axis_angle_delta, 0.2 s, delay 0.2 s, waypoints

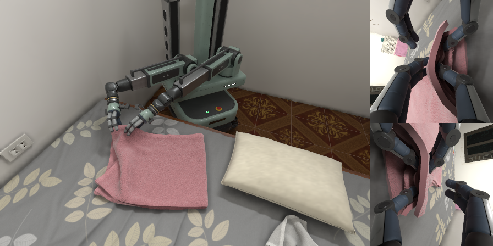R 393 -679 86, 92 -11 -37, 34 -21 92, 54, tips 0 -36 145, 12 35 146, -12 35 147. L 415 -628 79, 32 -89 -32, -45 15 -88, 3, tips 0 14 147, 12 -6 147, -12 -7 147. Camera 1068 -612 775, -63 28 -73, 39 92 1

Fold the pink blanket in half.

right position: 0.1 -0.3 1.1; rotation: -0.90 -0.33 0.28 3.6; gripper: 5.5; thumb: 0.0 0.0 0.0; index: 0.0 0.0 0.0; middle: 0.0 0.0 0.0
left position: 0.0 0.0 0.0; gripper: 0.0; thumb: 0.0 -1.8 -0.8; index: 0.0 1.3 -0.5; middle: 0.0 1.2 -0.5
